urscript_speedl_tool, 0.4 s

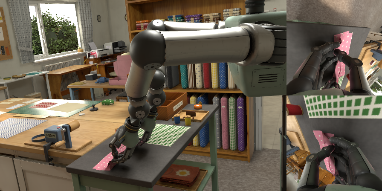R -79 489 1204, -44 87 22, 78 50 -39, 0, tips 0 -9 144, 23 -2 143, 0 8 148, -23 -4 144. L -147 488 1050, -45 87 22, -78 -50 38, 0, tips 0 8 144, 23 5 143, 0 -8 148, -23 5 144. Base. Camera 526, -2 23 97, 100 10 0

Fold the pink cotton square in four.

speedl(in_tool([0.001, 0.029, 0.000, 0.08, 0.01, -0.01]), a=5) # right
rq_move(255) # right
set_thumb([0.000, 0.000, 0.000]) # right
set_index([0.000, 0.000, 0.000]) # right
set_middle([0.000, 0.000, 0.000]) # right
set_ring([0.000, 0.000, 0.000]) # right
speedl(in_tool([0.003, -0.030, 0.002, -0.09, 0.00, 0.00]), a=5) # left
rq_move(255) # left
set_thumb([0.000, 0.000, 0.000]) # left
set_index([0.000, 0.003, 0.000]) # left
set_middle([0.000, 0.000, 0.000]) # left
set_ring([0.000, 0.000, 0.000]) # left
set_base([0.000, 0.000, 0.000])
